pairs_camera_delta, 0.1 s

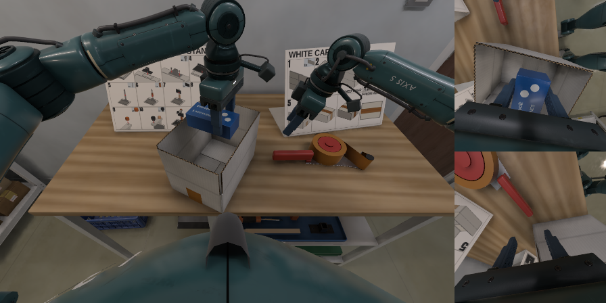R 177 -78 533, -30 57 77, -37 67 -64, 56. L -8 -72 458, 0 67 74, -44 67 -60, 55. Base. Head 0 48. Camera 1358, 0 -67 -74

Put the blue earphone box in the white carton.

R: position x=+0 y=+0 z=+0 | L: position x=+0 y=+16 z=+18 rotation rx=+0.0 ry=-0.1 rz=+0.1 grip=-10
